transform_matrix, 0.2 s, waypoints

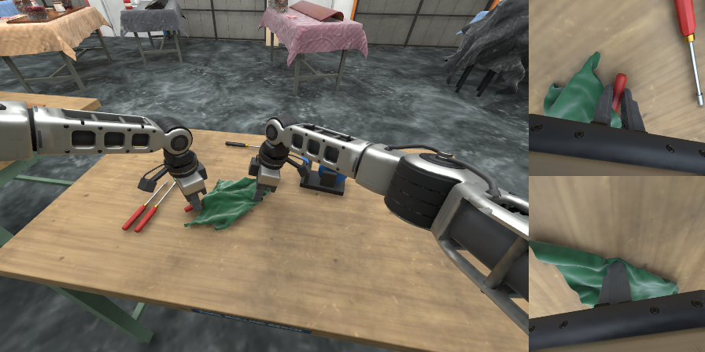R 538 42 866, -6 28 -96, -100 -6 4, 0. L 496 204 872, 0 -1 -100, 79 62 0, 13. Base. Camera 122 4 1325, 73 3 -68, 5 -100 0
right matrix: 0.046 -0.997 -0.060 0.538 -0.958 -0.062 0.279 0.042 -0.282 0.045 -0.958 0.866; gripper: 0.000
left matrix: -0.618 0.786 0.001 0.496 0.786 0.618 -0.005 0.204 -0.005 -0.002 -1.000 0.872; gripper: 0.013
base: 0.000 0.000 0.000

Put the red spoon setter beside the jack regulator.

right matrix: 0.045 -0.997 -0.065 0.538 -0.960 -0.061 0.274 0.041 -0.278 0.050 -0.959 0.858
left matrix: -0.665 0.747 0.010 0.496 0.747 0.665 0.004 0.202 -0.003 0.010 -1.000 0.875; gripper: 0.007
